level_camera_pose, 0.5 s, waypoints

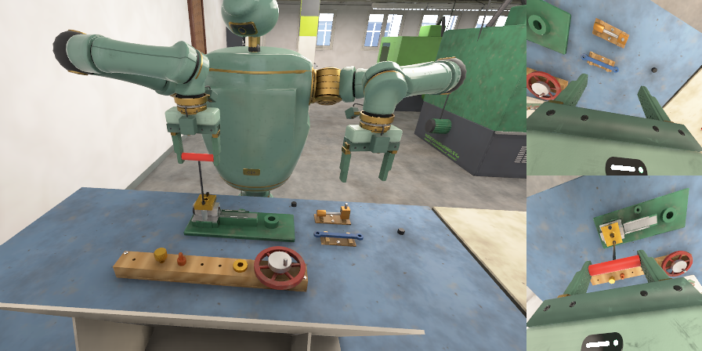R -152 257 572, 1 100 3, 99 -1 -11, 79. L 248 285 552, 0 100 0, 100 0 10, 90. Base. Camera 473, 1 46 89, 100 -2 0
R462564393501600503599499489079 L562571388500600500600500510090 B500500500

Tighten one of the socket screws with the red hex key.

R462566393500600502594499535070
